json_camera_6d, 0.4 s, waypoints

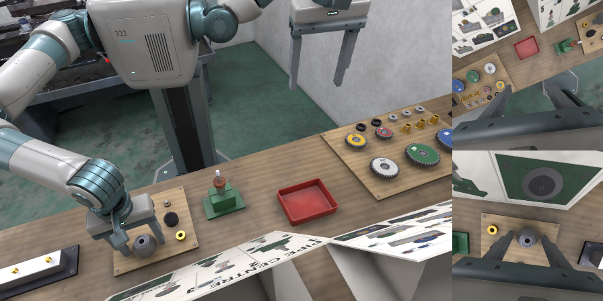R -206 234 652, 9 68 73, -95 29 -15, 78. L 198 -153 580, 9 68 73, -99 9 4, 88. Base. Camera 644, -8 -68 -73
{"right": {"position": [-0.206, 0.234, 0.652], "rotation": [0.311, 0.674, -0.670, -0.946, 0.286, -0.151], "gripper": 0.078}, "left": {"position": [0.198, -0.153, 0.580], "rotation": [0.036, 0.730, -0.682, -0.995, 0.091, 0.044], "gripper": 0.088}, "base": [0.000, 0.000, 0.000]}

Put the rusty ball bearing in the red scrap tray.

{"right": {"position": [-0.228, 0.147, 0.557], "rotation": [0.311, 0.674, -0.670, -0.946, 0.286, -0.151], "gripper": 0.078}, "left": {"position": [0.057, -0.056, 0.583], "rotation": [0.191, 0.703, -0.685, -0.978, 0.199, -0.068], "gripper": 0.050}, "base": [0.000, 0.000, 0.000]}
